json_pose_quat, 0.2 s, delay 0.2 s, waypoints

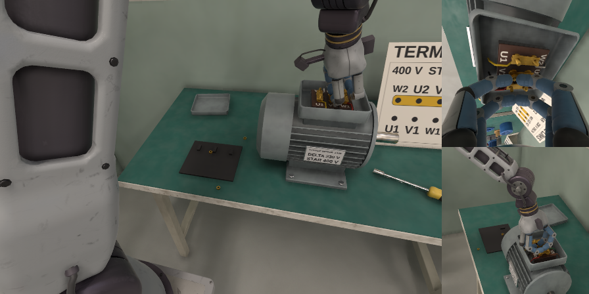R 810 -346 233, 27 -26 -93, 95 22 22, 5, tips 19 -11 131, 18 9 131, -18 6 130, -18 -6 130. Base. Camera 275 -215 535, 70 23 -68, 25 -96 -7
{"arm": {"position": [0.810, -0.346, 0.233], "rotation": [0.189, 0.626, 0.757, -0.013], "gripper": 0.005, "thumb": [0.019, -0.011, 0.131], "index": [0.018, 0.009, 0.131], "middle": [-0.018, 0.006, 0.130], "ring": [-0.018, -0.006, 0.130]}, "base": [0.000, 0.000, 0.000]}

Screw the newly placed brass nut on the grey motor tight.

{"arm": {"position": [0.805, -0.346, 0.232], "rotation": [0.182, 0.732, 0.655, -0.041], "gripper": 0.000, "thumb": [0.019, -0.008, 0.129], "index": [0.018, 0.004, 0.128], "middle": [-0.018, 0.003, 0.128], "ring": [-0.018, -0.004, 0.128]}}
